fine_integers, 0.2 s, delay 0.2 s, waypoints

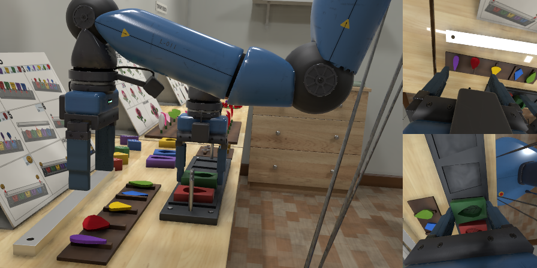R 358 -21 762, 0 0 -100, -100 0 0, 70. L 495 215 825, 0 0 -100, 0 -100 0, 94. Camera 264 846 1016, 11 -98 -19, -99 -12 5
35794,-2116,76242,22197,-22166,-33,6973,49512,21458,82459,-31412,3,9,9400

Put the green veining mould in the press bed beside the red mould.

35794,-2114,76042,22205,-22166,-31,6367,49563,21541,82474,-31413,2,3,9400
